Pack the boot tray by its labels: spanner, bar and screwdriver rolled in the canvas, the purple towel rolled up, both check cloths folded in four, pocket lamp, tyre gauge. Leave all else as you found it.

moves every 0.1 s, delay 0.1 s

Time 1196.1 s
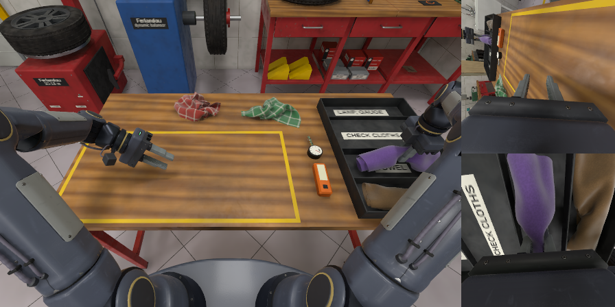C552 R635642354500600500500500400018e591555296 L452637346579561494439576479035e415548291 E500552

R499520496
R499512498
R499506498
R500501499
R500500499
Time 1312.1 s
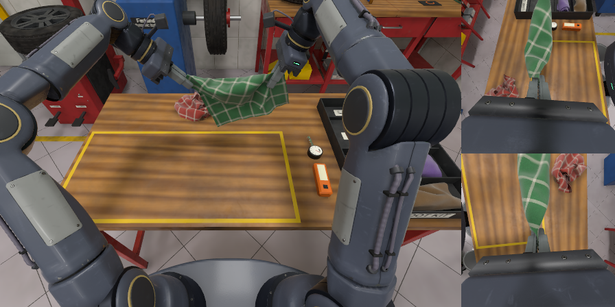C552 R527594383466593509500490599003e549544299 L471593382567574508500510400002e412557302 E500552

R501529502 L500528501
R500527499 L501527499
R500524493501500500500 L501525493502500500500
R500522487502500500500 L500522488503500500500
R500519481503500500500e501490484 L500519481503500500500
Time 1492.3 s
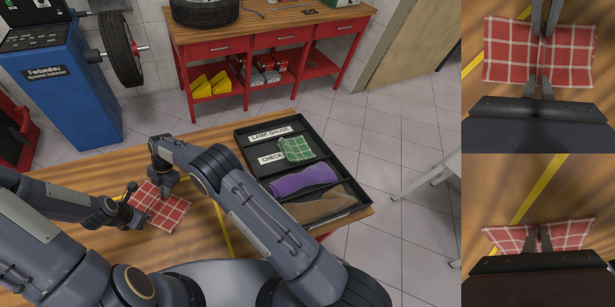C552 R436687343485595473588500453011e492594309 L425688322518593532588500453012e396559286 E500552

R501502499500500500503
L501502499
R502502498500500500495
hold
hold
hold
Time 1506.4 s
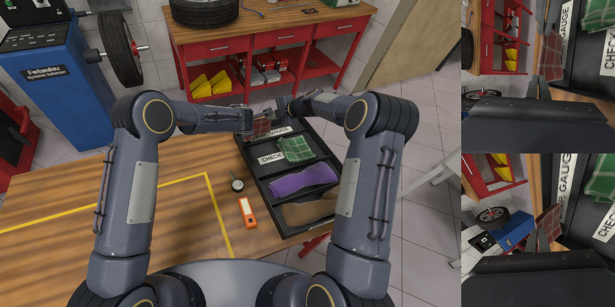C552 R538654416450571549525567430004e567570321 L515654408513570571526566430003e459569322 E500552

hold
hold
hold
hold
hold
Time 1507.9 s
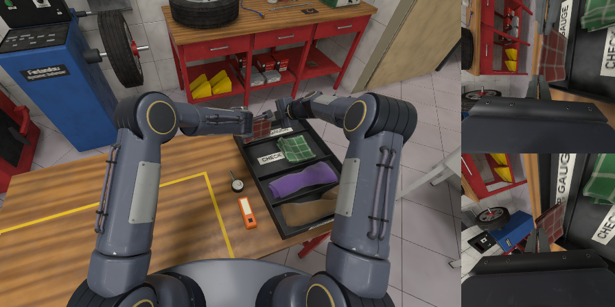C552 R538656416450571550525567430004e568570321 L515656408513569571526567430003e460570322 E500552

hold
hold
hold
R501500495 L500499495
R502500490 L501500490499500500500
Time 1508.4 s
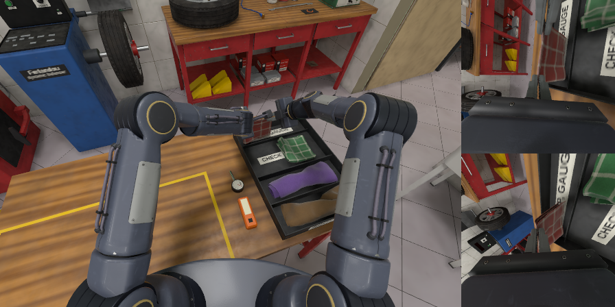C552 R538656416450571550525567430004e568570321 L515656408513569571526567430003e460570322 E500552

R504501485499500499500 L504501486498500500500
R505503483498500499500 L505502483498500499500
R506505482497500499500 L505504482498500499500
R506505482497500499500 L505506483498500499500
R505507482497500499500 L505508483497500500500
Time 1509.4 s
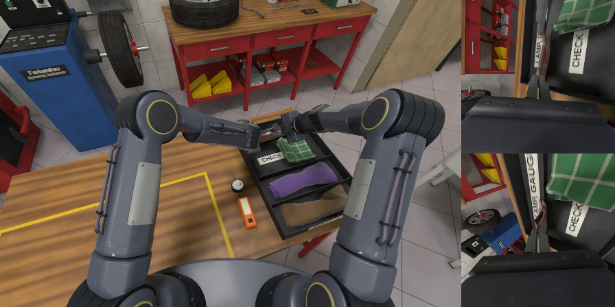C552 R543663400452576543527560424004e572565316 L520662393515575564528559424003e461569321 E500552

R503511486496500499500 L504511485496500498500
R504512485495500499500 L504512485496500498500
R504512485495500498500 L504513485495500498500
R504512486495500498500 L504513485495500498500
R504512486495500498500 L504512485495500498500
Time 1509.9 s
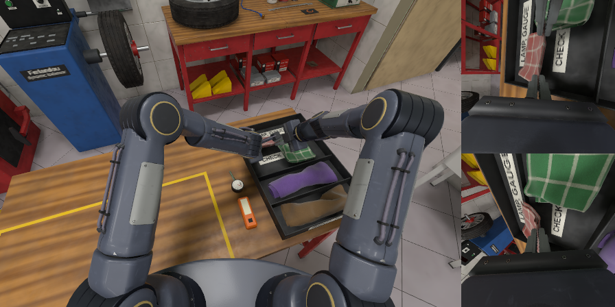C552 R546670393454581536528552419004e572565317 L523670385518580558529552420003e462570322 E500552

R504512485494500498500 L504512485494500498500
R504512485495500498500 L504512485495500499500
R504513485496500498500 L504513485496501499500
R505512485496500498500 L504512484496501499500
R505511486496500499500 L503511485497500498500
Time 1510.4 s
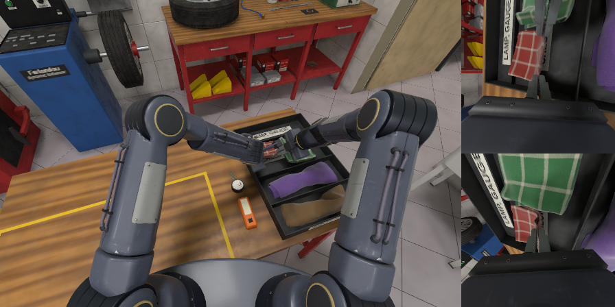C552 R548676386457585529530544415004e571566318 L526676378520584551531544416003e463573324 E500552

R503509487497500499500 L503510487497500498500
R503508488498500499500 L503508489497500499500
R502506490498500499500 L502505491
R501504493 L501503493499500500500
L500501496
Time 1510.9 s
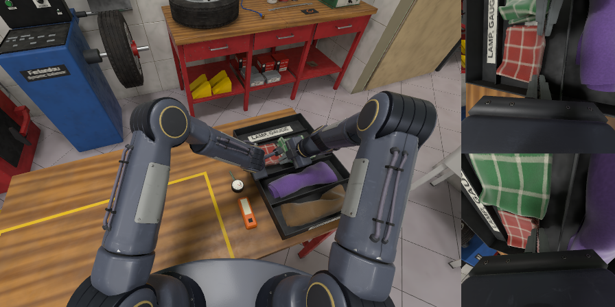C552 R551682379459588524531538413004e572567318 L528682371522586546531538413003e465575324 E500552

hold
hold
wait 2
R498499499 L498499499
hold
R498499498 L498500499
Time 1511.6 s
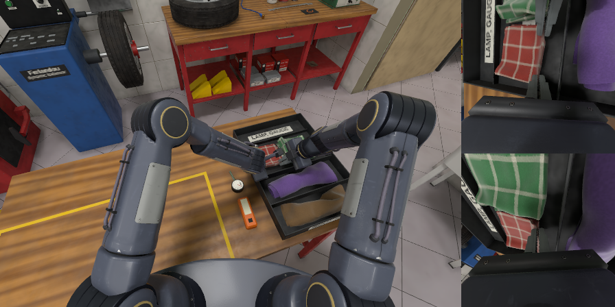C552 R551683378459588524531538413004e572567318 L528683371522586545531538413003e465575324 E500552

hold
hold
L499499499
R499499500500500500514 L499499499500500500515
R499499500500500500509 L499499499500500500510
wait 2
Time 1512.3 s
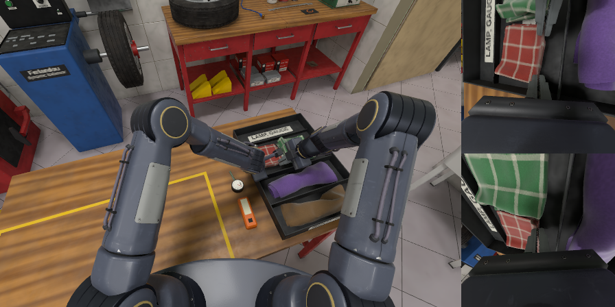C552 R551683378459588524531538413004e571567318 L528683371522586545531538413003e465575324 E500552

hold
hold
R500497497 L500498497
R502494494 L501495494
R503490491 L502490491
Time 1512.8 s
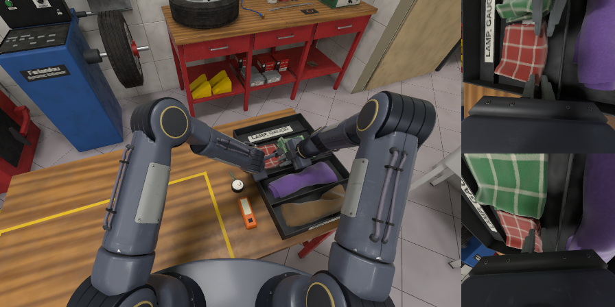C552 R551683378459588523531538413013e572567318 L528683370522587545531538413013e465575324 E500552

R504487489 L502487489
R504484490500500500505 L501484489500500500504
R505482494 L499481490
R505480497 L497480493
R504479498 L495480494
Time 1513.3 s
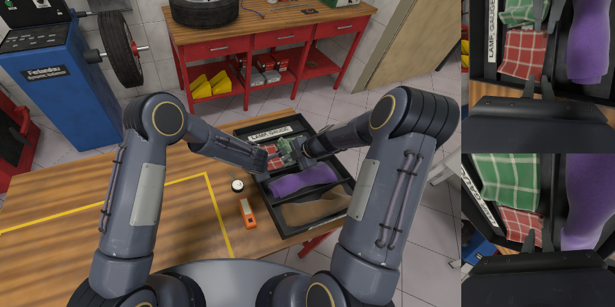C552 R553676374459588524531538413013e573561313 L529676366522586545531538413013e464569321 E500552

R504480498499500499503 L494480495499500499504
R505480499498500499500e490491494 L494480495498500499500
R504481500498500500503 L494482496498500499503
R504483501499500499500 L494484497
R504486500499500499500 L496486498499500500500
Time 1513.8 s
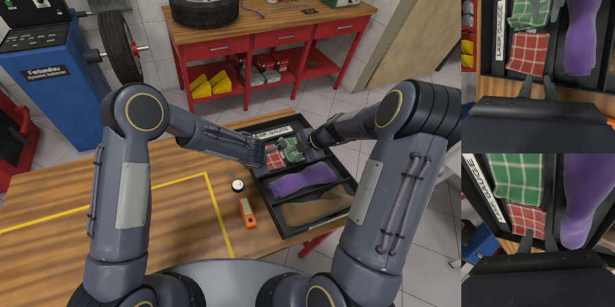C552 R556666374459589522531536412024e570555308 L527665364523587544532536412024e457562317 E500552

R502490500 L497491498499500500500
R501494500499500500500 L498494499
R500497499
R499499499500500500504 L499499499500500500504
hold
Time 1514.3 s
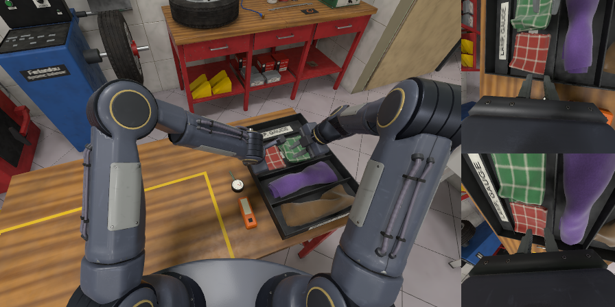C552 R558660374460589520531534411024e569553307 L525660363523588542532534412024e454560316 E500552

hold
hold
R500499499500500500497 L499499499500500500497
hold
hold
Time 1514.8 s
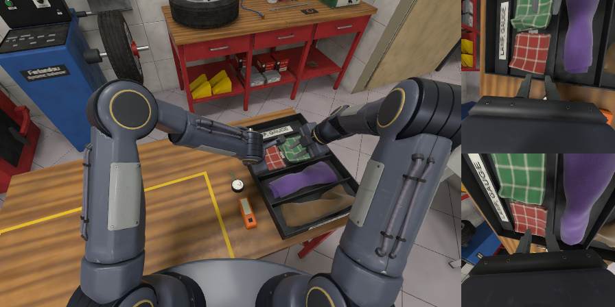C552 R558660374460589520531534411028e569553307 L525660363523588542532534412028e454560316 E500552

R499499499 L499499499500500500507
hold
hold
L498500498498497500500
L496500496495493500505
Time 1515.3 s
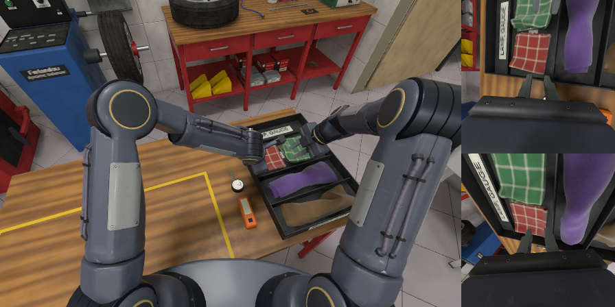C552 R558660374460589520531534411025e569553307 L525660363523588542532534411025e454560316 E500552

L494501494492490501500
L493501493490488502500
L493500493490487502500e498507506
L492499493490486502505
L492499492490487502500
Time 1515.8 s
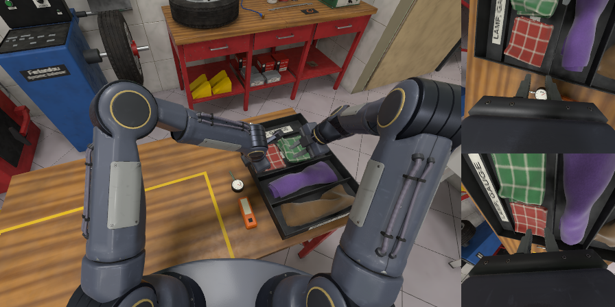C552 R558660374460589520531534411025e569553307 L522661360514594532548522415030e453562318 E500552

L492500492490487502503
L492500492489486502500
L493500492489487501503
L493500492490487501500
L493499492490487502500
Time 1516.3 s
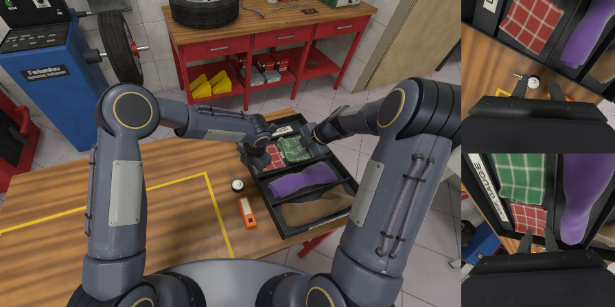C552 R558660374460589520531534411025e569553307 L518661356504599514568507427041e453564319 E500552

L493499492489486502500
L493499492489486502505
L493499492490487502500
L493499492490487502503
L494499492490487502500
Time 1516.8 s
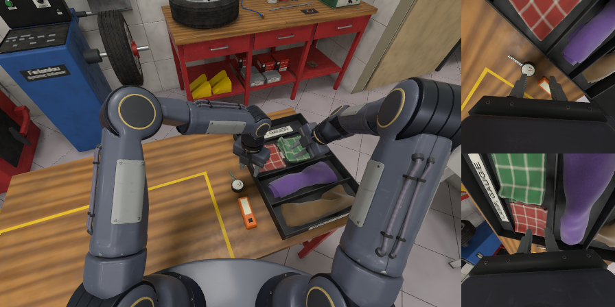C552 R558660374460589520531534411025e569553307 L515660352500600495585498447046e453567321 E500552

L494500491490487502503
L495502490489487502500
L496504489489486502500
L496507489490486502500
L496510488490487501505e496514508
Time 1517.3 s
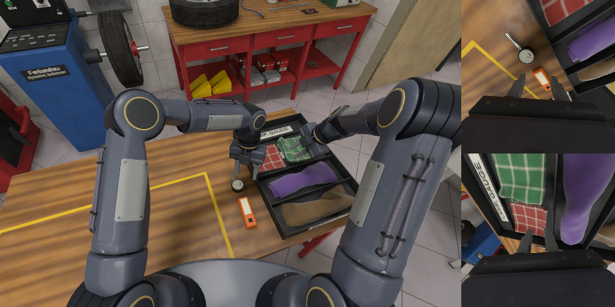C552 R558660374460589520531534411025e569553307 L512661348500597475596493472052e453571324 E500552

L497511487490487501500e495515508
L498511487490487502503e496514508
L498511488490487502500e497514507
L498511488489486502503
L497511488489487502500
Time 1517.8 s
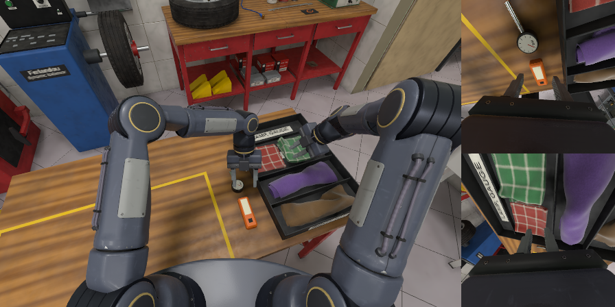C552 R558660374460589520531534411025e569553307 L511667342505591459600493495060e451578327 E500552

L498510488490487501500
L499508490491488501500
L499507490492490501503
L499506493494492501500
L499504495496494501500
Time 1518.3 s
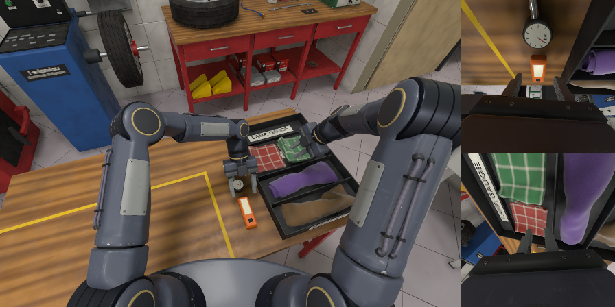C552 R558660374460589520531534411025e569553306 L511673336515581443597498522066e448584330 E500552

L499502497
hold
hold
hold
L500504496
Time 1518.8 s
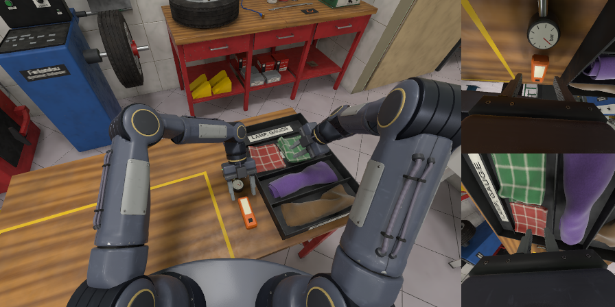C552 R558660374460589520531534411025e569553307 L511674335517579441596500527066e447585330 E500552

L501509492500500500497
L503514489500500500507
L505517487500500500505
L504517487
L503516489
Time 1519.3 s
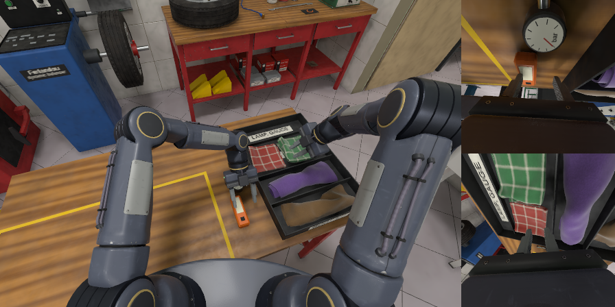C552 R558660374460589520531534411025e569553307 L512680330516579441596501527063e449588331 E500552

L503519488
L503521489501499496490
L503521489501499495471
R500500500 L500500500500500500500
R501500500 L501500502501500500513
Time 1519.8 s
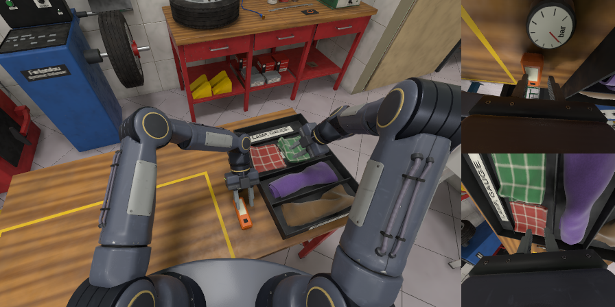C552 R558660374460589520531534411025e570553308 L512681328513578439596505526040e452588332 E500552

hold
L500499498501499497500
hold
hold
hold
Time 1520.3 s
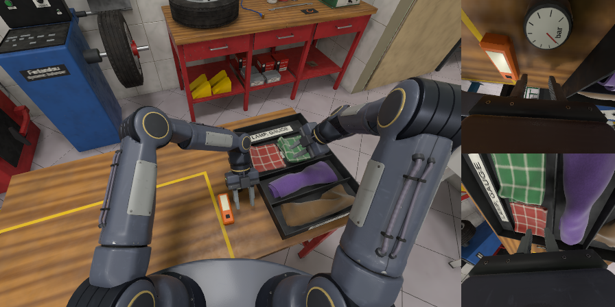C552 R558660374460589520531534411025e569553307 L512681328513578439596505526051e452588331 E500552

hold
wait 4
L499499500500500500505
L497497502
L495493504501500499507
L492490507
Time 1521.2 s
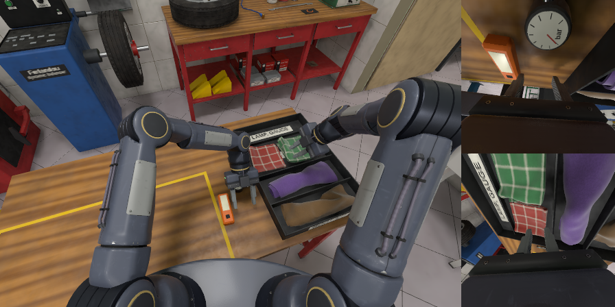C552 R558660374460589520531534411025e569553307 L512680329513578439596505526058e451587331 E500552

L490488508500501499503
L488490507500501499500
L485493506
L482497505500500499500
L480500504501500499504
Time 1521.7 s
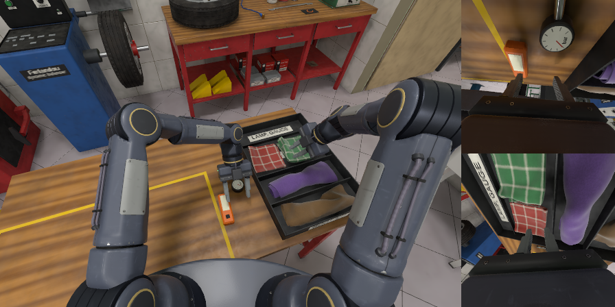C552 R558660374460589520531534411025e569553307 L505675334514579440597503526063e446584330 E500552

L480501503501501499500
L481501504
L482501504500500499500
L485501503500500499503
L489501501
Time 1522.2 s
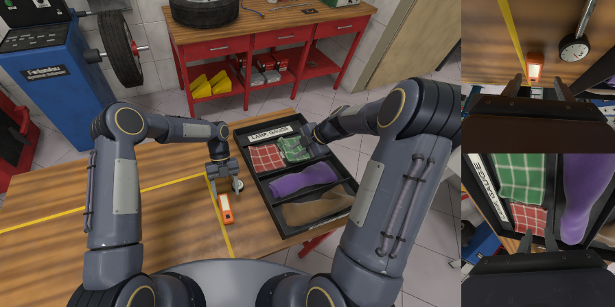C552 R558660374460589520531534411025e569553307 L495676336515579440597500525070e439583329 E500552

L491500501
L495500500
hold
hold
hold
L500502497
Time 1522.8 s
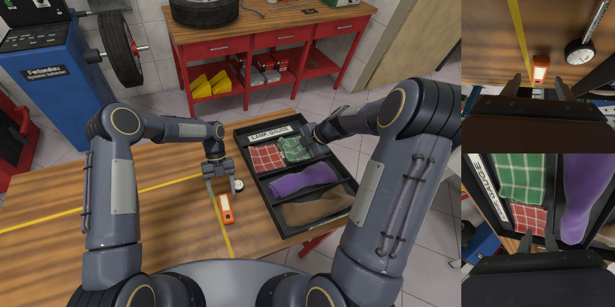C552 R558660374460589520531534411025e569553307 L492676337515579440597500525070e437583329 E500552

L501506495
L502509493e498507503
L502511491500501499500
L502512491
L502512491
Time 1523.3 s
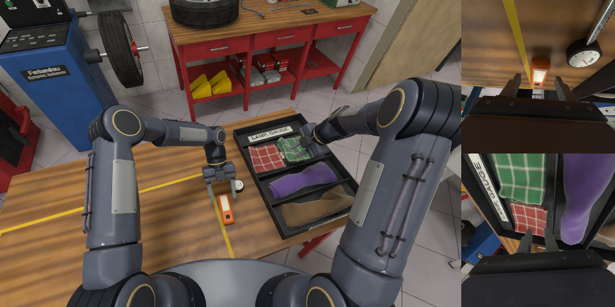C552 R558661374460589520531534411025e569553307 L493681334515579440597500524070e437586330 E500552

L502510492
L502509493
L501506495
L501504497
L500502498
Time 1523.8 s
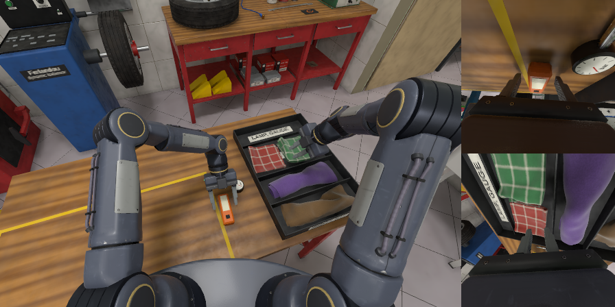C552 R558661374460589520531534411025e569553307 L494686331515579440597500524070e438588331 E500552

hold
hold
hold
L500499499501500500460
L500499499501501500460
L500499499500500500460
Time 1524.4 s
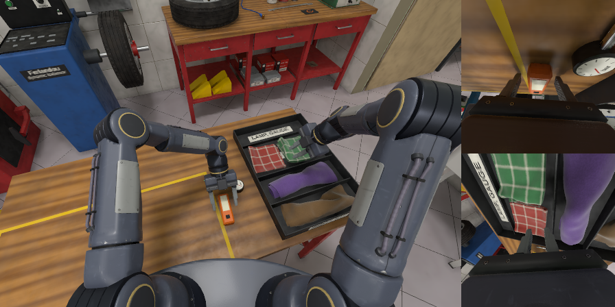C552 R558661374460589520531534411025e569553307 L494687330515579440597500524070e438588331 E500552

hold
L499500499500500500469
hold
hold
hold
hold
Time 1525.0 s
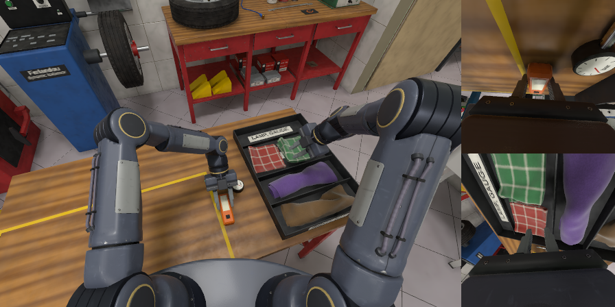C552 R558661374460589520531534411025e569553307 L494687330515579440597500524040e438588331 E500552

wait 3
L499492502500499500500
L499484505500497500500
L499477508500496500500
L499474511500494500500
L500477514500490500500
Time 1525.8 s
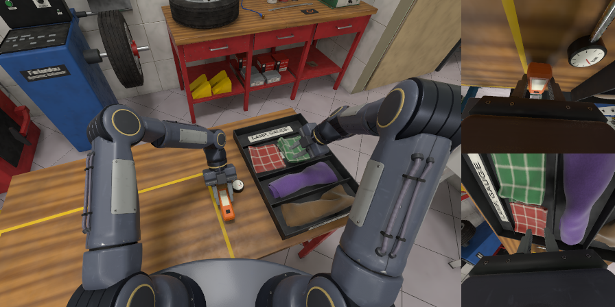C552 R558661374460589520531534411025e569553307 L494679333518579441596500529040e437585329 E500552

L501484515500487500500
L501489517500485500500
L501491518500485500500
L502492518500485500500
L502492518500485500500
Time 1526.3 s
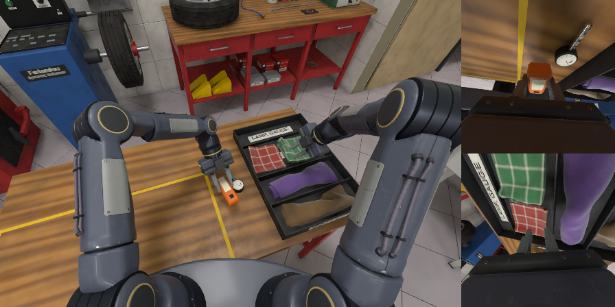C552 R558661374460589520531534411025e569553307 L495672342530579447587500550040e433580327 E500552

L501492518500485499500
L501492519500485499500e492502498
L502492520500485500500e494502499
L503492520500485500500
L503492519500486500500
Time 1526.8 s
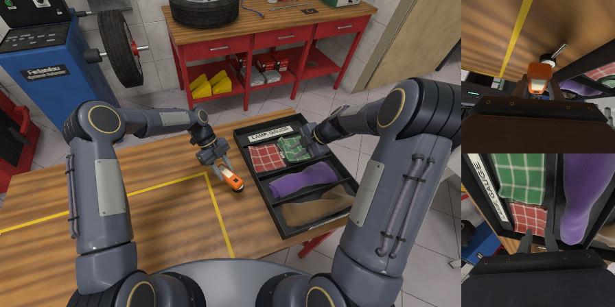C552 R558660374460589520531534411025e569553307 L496668354546579459567500575040e429580326 E500552

L503494520501486500500
L505495522501485500500
L506496522500485500500
L508497523500485499500
L509498524500485499500
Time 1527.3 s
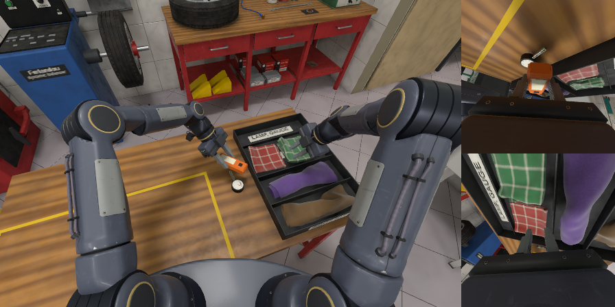C552 R558660374460589520531534411025e569553307 L499665367555579473543500590040e429579325 E500552

L509499525500485500500
L509500526501485500500
L509499525501485500500
L509499525500485500500
L509498526500485500500
